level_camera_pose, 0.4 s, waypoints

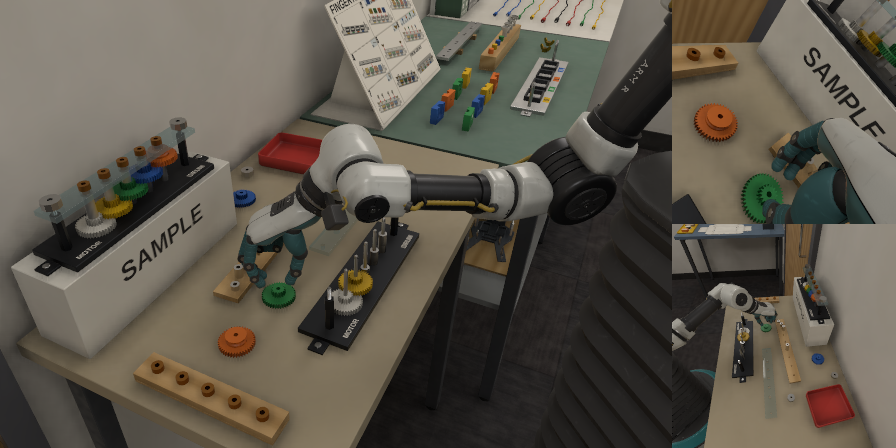R -90 565 637, -3 100 -2, -100 -3 2, 27, tips 15 26 125, 24 68 125, 6 68 126, -10 40 66, -22 39 59. Base. Camera 608, 0 59 81, 100 0 0
R478641409497600498400497502027t500500500i500500500m500500500r500500500l500500500 B500500500

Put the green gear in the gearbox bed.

R478646410497600498400497502027
